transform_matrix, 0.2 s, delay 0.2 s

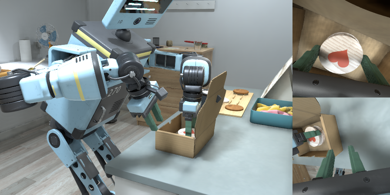R 439 -329 134, 19 45 -87, -5 -88 -47, 30. L 492 -131 43, 0 0 -100, 12 -99 0, 89. Base. Camera 780 -1100 447, -42 87 -27, 90 44 1
right matrix: 0.980 -0.052 0.194 0.439 -0.136 -0.881 0.452 -0.329 0.147 -0.470 -0.871 0.134; gripper: 0.030
left matrix: 0.993 0.119 0.000 0.492 0.119 -0.993 0.000 -0.131 0.000 0.000 -1.000 0.043; gripper: 0.089
base: 0.000 0.000 0.000

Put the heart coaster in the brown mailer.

left matrix: 0.993 0.119 0.000 0.489 0.119 -0.993 0.000 -0.135 0.000 0.000 -1.000 0.035; gripper: 0.084
